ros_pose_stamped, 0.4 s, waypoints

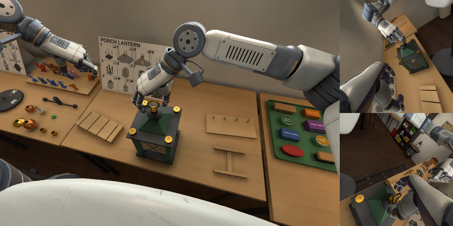R 391 135 1075, 0 0 -100, -47 89 1, 54, tips 15 12 125, 24 81 125, 6 81 125, -9 40 66, -21 39 59. L 426 393 1104, 0 0 -100, -25 97 0, 37, tips 15 -11 113, 15 -82 113, 6 -43 74, -10 -40 66, -22 -39 60. Base. Head 14 55. Camera 120 16 1450, 56 14 -82, 24 -97 0
right_pose: {position: {x: 0.3907, y: 0.1352, z: 1.0749}, orientation: {x: 0.240, y: -0.971, z: -0.003, w: 0.001}}
right_gripper: {position: 0.0538}
right_thumb: {thumb_x: 0.0149, thumb_y: 0.0125, thumb_z: 0.1246}
right_index: {index_x: 0.0238, index_y: 0.0812, index_z: 0.1254}
right_middle: {middle_x: 0.0061, middle_y: 0.0814, middle_z: 0.1255}
right_ring: {ring_x: -0.0095, ring_y: 0.0397, ring_z: 0.0657}
right_little: {little_x: -0.0210, little_y: 0.0388, little_z: 0.0591}
left_pose: {position: {x: 0.4261, y: 0.3930, z: 1.1039}, orientation: {x: 0.124, y: -0.992, z: -0.001, w: 0.000}}
left_gripper: {position: 0.0365}
left_thumb: {thumb_x: 0.0153, thumb_y: -0.0112, thumb_z: 0.1125}
left_index: {index_x: 0.0151, index_y: -0.0820, index_z: 0.1130}
left_middle: {middle_x: 0.0064, middle_y: -0.0435, middle_z: 0.0737}
left_ring: {ring_x: -0.0096, ring_y: -0.0404, ring_z: 0.0661}
left_little: {little_x: -0.0216, little_y: -0.0392, little_z: 0.0596}
base: {forward: 0.0000, left: 0.0000, turn_left: 0.000}
head: {pan: 0.240, tilt: 0.961}

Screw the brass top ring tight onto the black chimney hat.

right_pose: {position: {x: 0.3930, y: 0.1335, z: 1.0756}, orientation: {x: 0.618, y: -0.786, z: -0.003, w: -0.003}}
right_thumb: {thumb_x: 0.0150, thumb_y: 0.0127, thumb_z: 0.1240}
right_middle: {middle_x: 0.0061, middle_y: 0.0810, middle_z: 0.1248}
right_little: {little_x: -0.0208, little_y: 0.0388, little_z: 0.0592}
left_pose: {position: {x: 0.4260, y: 0.3937, z: 1.1035}, orientation: {x: 0.124, y: -0.992, z: -0.001, w: 0.001}}
left_gripper: {position: 0.0366}
left_thumb: {thumb_x: 0.0156, thumb_y: -0.0113, thumb_z: 0.1124}
left_index: {index_x: 0.0151, index_y: -0.0821, index_z: 0.1130}
left_middle: {middle_x: 0.0064, middle_y: -0.0434, middle_z: 0.0731}
left_ring: {ring_x: -0.0096, ring_y: -0.0404, ring_z: 0.0658}
left_little: {little_x: -0.0214, little_y: -0.0393, little_z: 0.0592}
base: {forward: 0.0000, left: 0.0001, turn_left: 0.000}
